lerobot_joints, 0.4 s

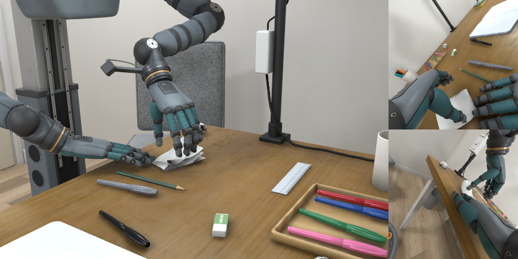R joints -34 35 -19 105 -101 19 107, 239 -117 701, 19 21 -96, 63 72 28, 30, tips 55 104 74, 27 143 97, 4 153 102, -18 145 97, -40 123 85. L joints 53 21 -103 108 4 -69 83, 361 -51 789, 9 -4 -99, -90 42 -10, 88, tips 15 5 125, 21 -98 125, 4 -98 125, -12 -99 122, -28 -99 105. Torso joints 754. Camera 869 -703 1085, -54 79 -30, 83 56 -2
{"right_j1.pos": -33.6, "right_j2.pos": 35.2, "right_j3.pos": -18.7, "right_j4.pos": 105.1, "right_j5.pos": -101.2, "right_j6.pos": 19.5, "right_j7.pos": 107.5, "right_grip.pos": 31, "right_thumb_x.pos": 55.3, "right_thumb_y.pos": 103.8, "right_thumb_z.pos": 74.1, "right_index_x.pos": 26.7, "right_index_y.pos": 143.4, "right_index_z.pos": 97.1, "right_middle_x.pos": 4.3, "right_middle_y.pos": 153.5, "right_middle_z.pos": 101.9, "right_ring_x.pos": -17.7, "right_ring_y.pos": 144.9, "right_ring_z.pos": 96.9, "right_little_x.pos": -39.6, "right_little_y.pos": 122.5, "right_little_z.pos": 84.7, "left_j1.pos": 53.1, "left_j2.pos": 20.9, "left_j3.pos": -103.1, "left_j4.pos": 108.3, "left_j5.pos": 4.4, "left_j6.pos": -68.8, "left_j7.pos": 83.4, "left_grip.pos": 92, "left_thumb_x.pos": 15.1, "left_thumb_y.pos": 5.3, "left_thumb_z.pos": 124.7, "left_index_x.pos": 21.3, "left_index_y.pos": -98.1, "left_index_z.pos": 125.4, "left_middle_x.pos": 3.7, "left_middle_y.pos": -98.3, "left_middle_z.pos": 125.2, "left_ring_x.pos": -12.4, "left_ring_y.pos": -99.1, "left_ring_z.pos": 122.0, "left_little_x.pos": -28.0, "left_little_y.pos": -98.7, "left_little_z.pos": 105.3, "t1.pos": 753.9}

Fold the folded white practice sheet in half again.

{"right_j1.pos": -33.3, "right_j2.pos": 34.9, "right_j3.pos": -18.6, "right_j4.pos": 104.7, "right_j5.pos": -104.5, "right_j6.pos": 20.5, "right_j7.pos": 110.5, "right_grip.pos": 16, "right_thumb_x.pos": 56.0, "right_thumb_y.pos": 104.3, "right_thumb_z.pos": 74.2, "right_index_x.pos": 26.8, "right_index_y.pos": 143.3, "right_index_z.pos": 97.2, "right_middle_x.pos": 4.3, "right_middle_y.pos": 144.1, "right_middle_z.pos": 111.4, "right_ring_x.pos": -17.8, "right_ring_y.pos": 144.9, "right_ring_z.pos": 96.9, "right_little_x.pos": -39.6, "right_little_y.pos": 122.6, "right_little_z.pos": 84.7, "left_j1.pos": 50.9, "left_j2.pos": 20.4, "left_j3.pos": -103.7, "left_j4.pos": 104.9, "left_j5.pos": 2.0, "left_j6.pos": -66.2, "left_j7.pos": 84.1, "left_grip.pos": 92, "left_thumb_x.pos": 15.2, "left_thumb_y.pos": 5.2, "left_thumb_z.pos": 124.7, "left_index_x.pos": 21.2, "left_index_y.pos": -97.4, "left_index_z.pos": 125.3, "left_middle_x.pos": 3.7, "left_middle_y.pos": -98.5, "left_middle_z.pos": 125.2, "left_ring_x.pos": -12.4, "left_ring_y.pos": -98.7, "left_ring_z.pos": 122.0, "left_little_x.pos": -27.9, "left_little_y.pos": -98.1, "left_little_z.pos": 105.6, "t1.pos": 753.6}
